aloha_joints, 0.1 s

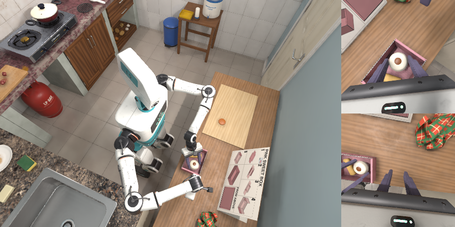R joints 103 51 -102 98 -82 87 44, 476 -271 129, -1 0 -100, 3 -100 0, 40. L joints 96 9 -111 105 -116 54 64, 443 -92 47, 34 -32 -88, -69 -73 0, 69. Torso joints 313. Base. Camera 424 -457 1356, -20 44 -87, 91 42 0
[1.669, 0.161, -1.933, 1.830, -2.026, 0.944, 1.115, 0.54, 1.800, 0.898, -1.785, 1.712, -1.431, 1.522, 0.769, 0.31, 0.313, 0.000, 0.000, 0.000]

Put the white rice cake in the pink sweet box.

[1.622, 0.154, -1.952, 1.813, -2.084, 0.932, 1.133, 0.52, 1.800, 0.898, -1.785, 1.712, -1.431, 1.520, 0.769, 0.31, 0.314, 0.000, 0.000, 0.000]
